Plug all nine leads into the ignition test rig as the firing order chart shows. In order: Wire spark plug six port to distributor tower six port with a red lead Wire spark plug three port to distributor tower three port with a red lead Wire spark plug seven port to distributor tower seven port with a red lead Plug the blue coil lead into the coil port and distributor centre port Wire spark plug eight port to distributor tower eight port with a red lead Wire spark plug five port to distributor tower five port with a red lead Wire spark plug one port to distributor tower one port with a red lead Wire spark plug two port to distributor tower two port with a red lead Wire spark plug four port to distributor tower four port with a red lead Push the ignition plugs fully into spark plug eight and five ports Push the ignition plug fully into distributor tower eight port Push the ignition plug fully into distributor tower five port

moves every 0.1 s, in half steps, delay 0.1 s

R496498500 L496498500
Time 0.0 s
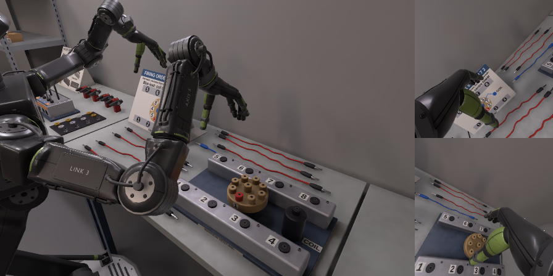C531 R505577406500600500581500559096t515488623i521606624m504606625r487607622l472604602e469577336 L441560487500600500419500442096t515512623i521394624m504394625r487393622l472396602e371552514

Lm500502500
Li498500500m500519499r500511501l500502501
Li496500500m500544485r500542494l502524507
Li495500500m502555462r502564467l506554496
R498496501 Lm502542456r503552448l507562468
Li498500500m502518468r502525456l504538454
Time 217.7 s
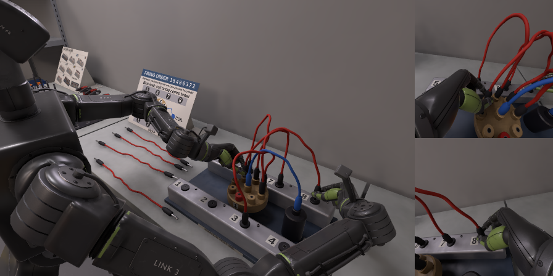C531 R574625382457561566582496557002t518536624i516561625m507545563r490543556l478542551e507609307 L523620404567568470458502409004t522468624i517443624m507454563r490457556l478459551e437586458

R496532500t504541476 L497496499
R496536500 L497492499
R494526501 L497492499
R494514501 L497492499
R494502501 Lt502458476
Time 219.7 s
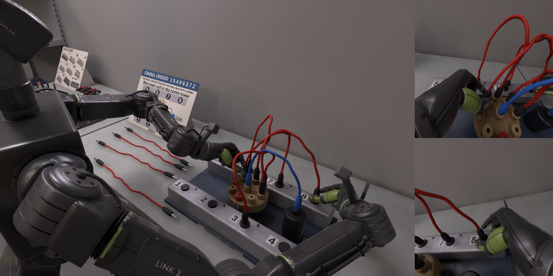C531 R574626382456562565582497557018t516524625i516571625m507544567r490541559l478540554e507609306 L523620404566569470458501409004t520467624i516443624m507454563r490457556l478459551e437585458

Rm500500505r500498503l501498503
Ri500499500m500499504r500499503
hold
Rm500500502r500500502l500500501
Rr500500502l500501501
hold
Rr500501501l500501501
hold
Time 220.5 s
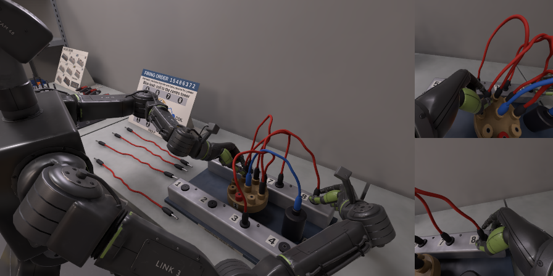C531 R574626382456562565582497557017t515524625i515569625m507544574r490540566l479539559e507609307 L523620404566569470458502409004t520467624i516443624m507454563r490457556l478459551e437585458

Rl500500501
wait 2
R496496500497502499500 Lt505458476
R496498502494502501500
R496500506487500502500
R498500510483500502500
R497500508484500503500
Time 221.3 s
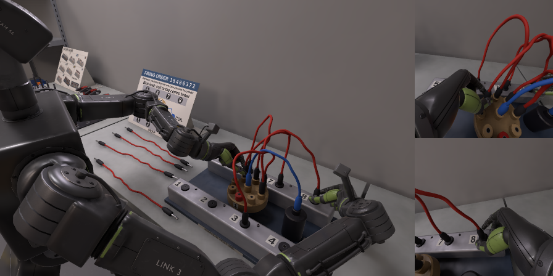C531 R574626382456565562582501557017t515524625i515569625m507544574r490540566l478539559e508608307 L523620404566569470458502409004t521467624i516443624m507454563r490457556l478459551e437585458

R496500506487500502500t500505500i500495500
R496498504492500502500
R496496502496500500500t500505500i500495500
Rt500505500i501495500
Rt499500500i501495500
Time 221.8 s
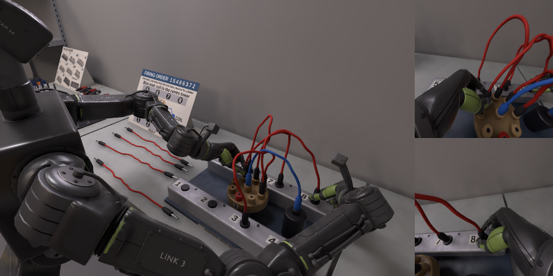C531 R574627384455570555582509556010t515529625i515564625m507544575r490540566l478539559e509605309 L523620404566569470457502410004t521467624i516443624m507454563r490457556l478459551e437585458

Rt500499500i501495500
Ri500495500
Ri500495500 Lt506458476
Ri500495500
Rt500504499i501498499
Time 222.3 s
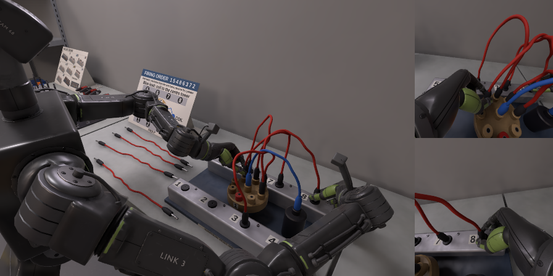C531 R574627384455570555582508556008t515528625i516558626m507544575r490540566l478539559e509605309 L523620404566569470457502410004t521467624i516443624m507454563r490457556l478459551e437585458

Rt501518495i503485494m500500498r500500498l500501499
Rt502524492i504479490m500500497r500500497l501500497
Rm500500497l501501497
Rt502523492i504479490m500500497r500500497
Rm500500497r500500497l501501498
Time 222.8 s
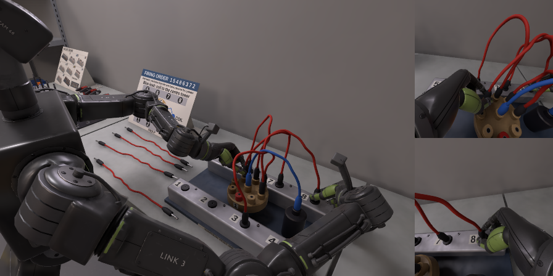C531 R574627384455570555582508556003t515531624i516555625m507544571r490540562l479540556e509605309 L523620404566569470457502410004t521467624i516443624m507454563r490457556l478459551e437585458

R496496497t503529489i505473486m500500497l500500498
R496496496506500499500t504533486i506469483m500500497r500500497l500500498
R495498494511502499500t505536483i507466480m500500497l500500498
R496502493514500497500t506539479i508463475m500500497r500501497l500501498
R496504493514500497500t506541477i509460472m500500497l500501498
R496506493510500497500t506540478m500500497l500501498
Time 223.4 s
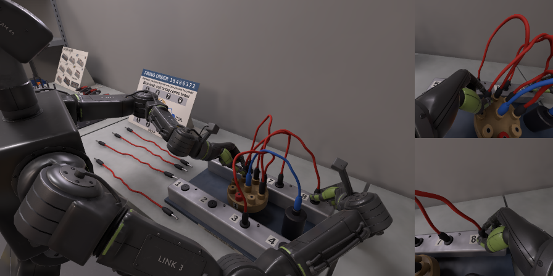C531 R574628383456565561582502557001t516533624i517555625m507544566r491541558l479540553e507609308 L523620404566569470457502410004t521467624i516443624m507454563r490457556l478459551e437585457

Rt505539479r499501498
R499500494
R499494494m500501499r499501499l500501499
R499484494
R500476496
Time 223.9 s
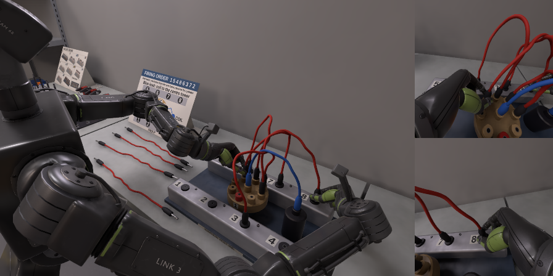C531 R574628383456564563582500557001t516534623i516556625m507544564r490542556l478541551e507609307 L523620404566569470457502410004t521467624i516443624m507454563r490457556l478459551e437585457

R500472496
R499470494
R499472494 Lt507458476i509536478
Rt507539478i509459473r500501500
hold
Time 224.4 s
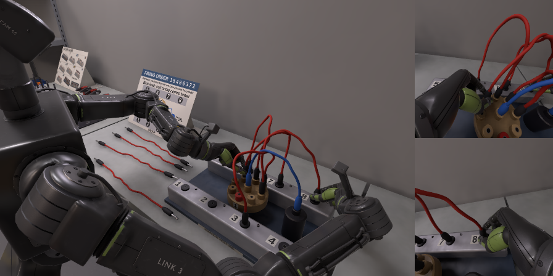C531 R573627383455564562582502557001t513535623i516556625m507545563r490542556l478542551e507609307 L523620404566569470457502410004t522467624i516443624m507454563r490457556l478459551e437585458

hold
R501480493 L496498500
R501486493 L496504500
R504494494 L496512500
R504502494 L497520499
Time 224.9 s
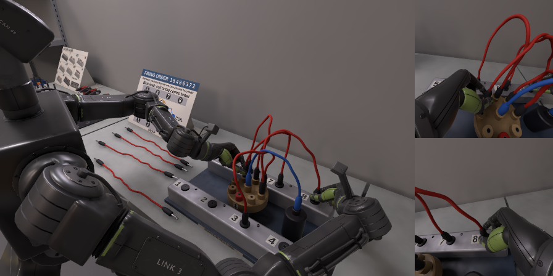C531 R573627383456564562582501557000t513536623i516557625m507545563r490543556l478542551e507609307 L523620404566569470457502410004t523467624i516443624m507454563r490457556l478459551e437586458

R502504495 L497522499
R502504495t505529487i506467482 Lt503468485i506528485
R504502494t502510497i502488496 Lt500488496i502510496
R502498495t500499500i500501500 L497514499t499501500i500498500
R501492493t499497500i499503500 L497508499t498502500i499496501e502496499
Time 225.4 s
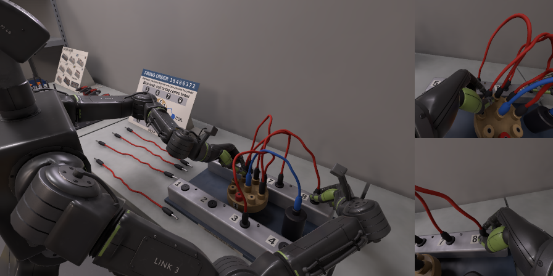C531 R573627383456564563582500557002t514534623i517557626m507545563r490543556l478542551e507609308 L523621404567568470458503410005t526469624i517444624m507454563r490457556l478459551e437587458

R503484492t499496499i499504499 L496498500t498504500i499494501e501490502
R506474486t500493500i498508499m500500502r500499502l500498504 L487484504t494505500i499492501m500502503r500502503l500500503
R507466483t501493501i498507499m500499507r500498506l500499503 L477472512t492504500m500501504r500501503l500501503
R509456478t502496502i499505500m500499505r500499504l501498506 L469460513t493501500m499500506r500502506l501502506
R512446474t501500501i500501500m499499507r500499503l500500503 L467446514m499500504r500501503l500501504
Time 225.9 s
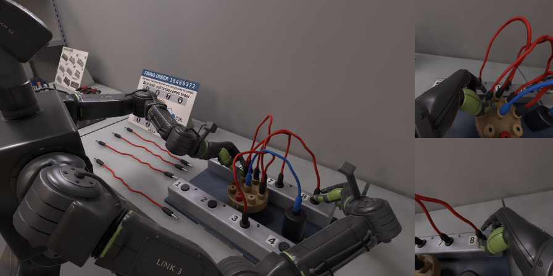C531 R575623380456564563582500557013t514527623i515566625m507545565r490541558l478541553e508607306 L521618405566569470457501410014t520474624i515435625m507456565r490458558l478459553e436584459

R514430475i500499500m499500505r500500502l500500503 L470430512t498499500m500502505l500500503e490458521
R514416478m499500505l500500502 L474416511m500501505r500500502l500500502e493448517
R514402478m500500502r500500502 L471404510t499499500m500501504e492444515
R512396479i500499500m500500501r500500502 L468398511t499499500r500500502e490446516
R511394481m500500501r500500502l501500501 L462396514m500499502r500500502l501500501
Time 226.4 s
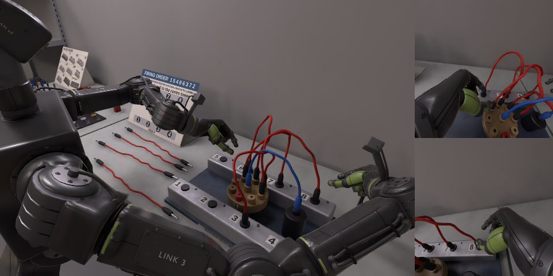C531 R580603374456564563582500557013t515527624i515567625m506543573r490541563l478540558e513596306 L513598408566569470458501409013t516473624i515433625m506457573r490459563l478460558e433573465

R508394485r500500502 L459398520m500499501r500500502e478444518
R497402490 L454404525e470446521
R486406498l500499501 L449406532501500502500r500501501l500501501e464448522
R477418512496500497500r500499501 L441418543502502504500r500501501
R466428526492500493500 L434434555505502506500
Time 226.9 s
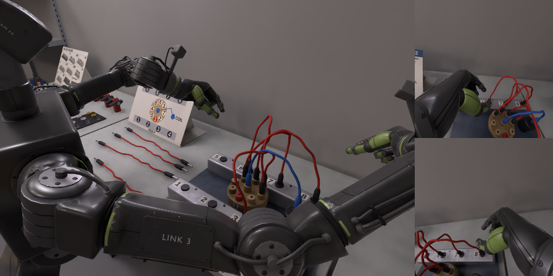C531 R581576370456564563582500557013t515527624i515567625m506543574r490541565l479540559e517579309 L502571415566569470458501409013t515473624i515433625m506457574r490459565l479461559e425558471

R450446543488498488500 L429452564509502513500
R435460554483498484500e501498502 L426466572512504521500
R425476564478498482500e500500504 L427480574516506523500e422480532
R420484568476496478500 L427488574517506525500e414470525
R418490569476496478500 L425492575518504527500e413476523
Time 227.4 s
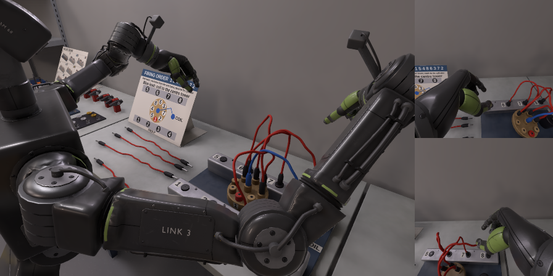C531 R568563382464577553582498558013t515527624i515567625m506543574r490540566l478539560e518576310 L483560433554581475454504411013t515473624i515433625m506457574r490460566l478461560e406551480

R423492565477496480500 L427492574517504525500e424490517
R438494555480496483500 L439496561515504522500
R453496541485498487500 L456500546511502517500e454498507
R475498521 L478500522e474494502
R493496504497498499500 L493498504502500504500
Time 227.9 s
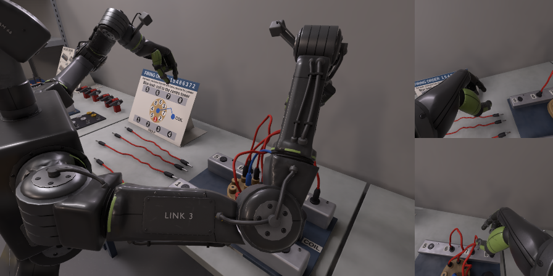C531 R550563397478591535579496561013t515527624i515567625m506543574r490540566l478539560e518574317 L465560451535593486450506414013t515473624i515433625m506457574r490460566l478461560e386548485

hold
hold
hold
hold
B499503500
